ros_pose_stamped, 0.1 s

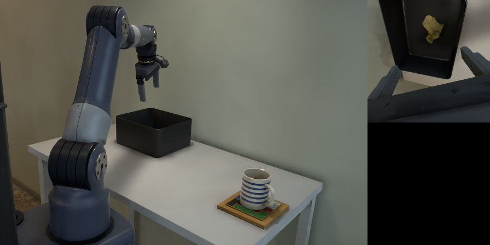R 574 290 245, 26 14 -96, -90 -32 -29, 110. Base. Camera -377 -680 534, 74 61 -29, 65 -76 5
pose: {position: {x: 0.5743, y: 0.2898, z: 0.2446}, orientation: {x: -0.811, y: 0.567, z: -0.067, w: 0.130}}
gripper: {position: 0.1099}
base: {forward: 0.0000, left: 0.0000, turn_left: 0.000}

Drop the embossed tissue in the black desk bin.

pose: {position: {x: 0.5398, y: 0.2725, z: 0.2540}, orientation: {x: -0.814, y: 0.569, z: -0.052, w: 0.103}}
base: {forward: 0.0000, left: 0.0001, turn_left: 0.001}
